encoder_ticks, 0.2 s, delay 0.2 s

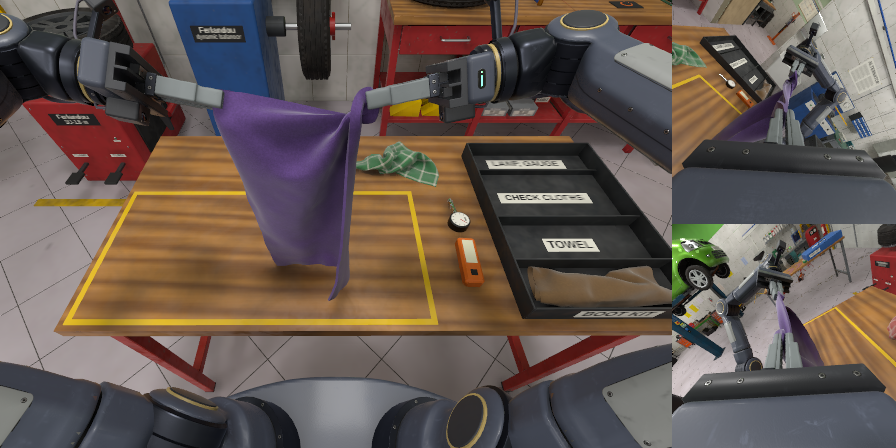R joints 31 11 43 89 51 78 -61, 409 -49 404, -4 98 -21, 89 -6 -46, 4. L joints 69 21 80 83 37 85 -35, 406 152 404, -3 -98 -21, -67 -14 73, 4. Torso joints 429. Base. Head 0 52. Camera 47 1 616, 61 0 -79, 0 -100 0
2396,2172,2543,3057,2628,2934,1354,4,2828,2288,2964,2996,2463,3010,1654,4,429,0,0,2048,2049,2641

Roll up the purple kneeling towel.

2417,2115,2552,3082,2628,2958,1182,0,2942,2249,3064,3023,2468,3034,1508,0,429,0,0,2048,2050,2641
